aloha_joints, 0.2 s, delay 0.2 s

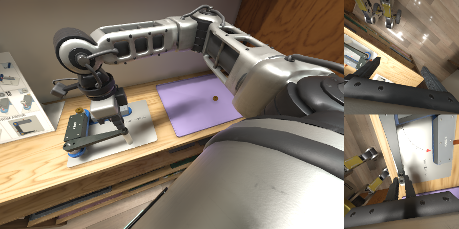R joints 93 31 -88 115 -86 93 16, 366 -77 138, 0 -1 -100, 92 -38 0, 16. L joints 3 126 27 113 135 -99 34, 300 311 353, 0 0 -100, 0 100 0, 110. Torso joints 367. Base. Head -42 50. Camera 97 -51 435, 48 -43 -77, -67 -74 0
[0.049, 2.199, 0.474, 1.965, 2.358, -1.727, 0.602, 1.00, 1.615, 0.549, -1.529, 2.007, -1.510, 1.620, 0.285, 0.15, 0.367, 0.000, 0.000, 0.000, -0.734, 0.873]

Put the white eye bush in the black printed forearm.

[0.049, 2.198, 0.474, 1.965, 2.358, -1.727, 0.601, 1.00, 1.602, 0.544, -1.537, 2.006, -1.528, 1.606, 0.287, 0.00, 0.367, 0.000, 0.000, 0.000, -0.733, 0.872]
